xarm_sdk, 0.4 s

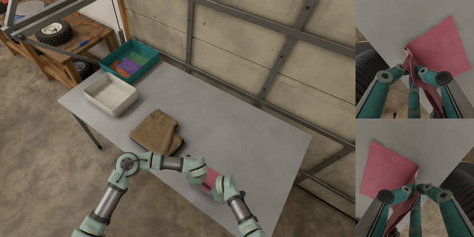R 583 -74 924, 8 1 -100, -100 -1 -8, 2, tips 0 -7 148, 7 6 148, -7 6 148. L 582 60 925, 8 0 -100, 100 0 8, 4, tips 0 7 148, 9 -6 148, -9 -7 149. Base. Camera 276 -56 1959, 45 34 -83, 59 -80 0
right.set_servo_cartesian([582.9, -73.6, 923.7, -175.5, 0.4, -89.5])
right.set_gripper_position(11)
right.move_thumb(0.0, -7.4, 147.9)
right.move_index(7.3, 6.3, 148.0)
right.move_middle(-7.4, 6.3, 147.7)
left.set_servo_cartesian([582.1, 60.1, 924.8, 175.4, 0.2, 90.2])
left.set_gripper_position(23)
left.move_thumb(0.0, 7.0, 147.7)
left.move_index(9.4, -5.5, 148.0)
left.move_middle(-9.3, -7.1, 148.5)
base.move(0.0, 0.0, 0.0)

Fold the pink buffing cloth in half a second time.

right.set_servo_cartesian([585.4, -75.2, 925.3, -176.0, 0.1, -89.5])
right.set_gripper_position(0)
right.move_thumb(0.0, 5.7, 141.1)
right.move_index(-6.1, -3.0, 139.2)
right.move_middle(6.3, -3.9, 138.8)
left.set_servo_cartesian([584.9, 62.3, 927.2, 175.8, 0.2, 90.2])
left.set_gripper_position(0)
left.move_thumb(0.0, -5.2, 141.1)
left.move_index(-5.1, 3.1, 139.4)
left.move_middle(6.2, 3.7, 138.6)
base.move(-0.1, 0.0, 0.0)
